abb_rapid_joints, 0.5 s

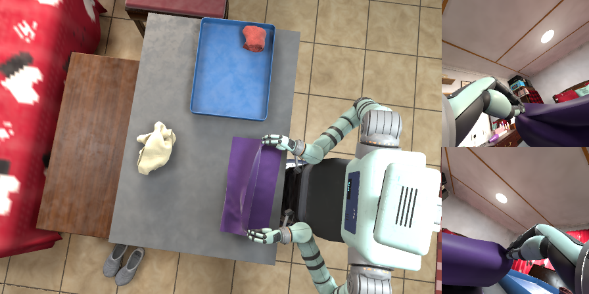R joints -8 30 -42 133 -70 -71 124, 382 -184 897, 92 0 -39, 36 -34 87, 0, tips 14 35 106, 19 41 105, 3 43 107. L joints 2 32 -49 131 -62 -82 126, 399 165 897, 92 0 -38, -36 -34 -87, 0, tips 13 -33 104, 17 -37 103, 4 -40 106. Torso joints 210. Base. Camera 526 -7 2034, 2 -12 -99, -99 -13 0
T_ROB_R: MoveAbsJ [-8.2,30.3,-42.5,133.4,-69.9,-70.9,124.4], vmax, fine, tool0;
T_ROB_R: g_MoveTo 0.0;
T_ROB_R: Set_thumb [13.5,35.2,105.8];
T_ROB_R: Set_index [19.0,41.5,105.3];
T_ROB_R: Set_middle [3.5,42.6,107.0];
T_ROB_L: MoveAbsJ [1.5,32.4,-49.1,130.6,-62.2,-81.6,126.5], vmax, fine, tool0;
T_ROB_L: g_MoveTo 0.0;
T_ROB_L: Set_thumb [13.4,-32.8,104.4];
T_ROB_L: Set_index [16.9,-37.1,103.4];
T_ROB_L: Set_middle [3.9,-39.6,105.7];
Set_torso [210.1];
Set_base [0.0,0.0,0.0];

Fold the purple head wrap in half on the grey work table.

T_ROB_R: MoveAbsJ [-13.9,30.4,-46.4,124.9,-87.4,-78.1,147.3], vmax, fine, tool0;
T_ROB_R: g_MoveTo 0.4;
T_ROB_R: Set_thumb [13.5,51.0,100.3];
T_ROB_R: Set_index [17.1,33.3,101.8];
T_ROB_R: Set_middle [4.1,36.8,103.7];
T_ROB_L: MoveAbsJ [-4.0,31.9,-52.8,122.8,-77.3,-86.4,145.0], vmax, fine, tool0;
T_ROB_L: Set_thumb [13.4,-43.1,100.8];
T_ROB_L: Set_index [16.5,-32.7,101.6];
T_ROB_L: Set_middle [4.1,-34.6,103.0];
Set_base [-0.1,0.0,0.0];
